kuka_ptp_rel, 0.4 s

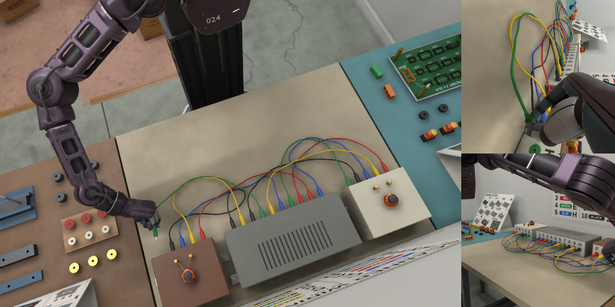R joints 23 71 -49 73 -39 41 37, 467 -396 57, 62 -5 -79, 8 100 0, 1, tips 13 30 104, 13 49 106, 5 37 57, -8 35 51, -18 34 46. Torso joints 731. Base. Camera 696 -214 965, -34 11 -93, 42 91 -5

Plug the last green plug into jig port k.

PTP_REL {A1 4.84, A2 -5.26, A3 -1.10, A4 -7.99, A5 -3.02, A6 3.65, A7 -0.08}
GRIP(0.0)
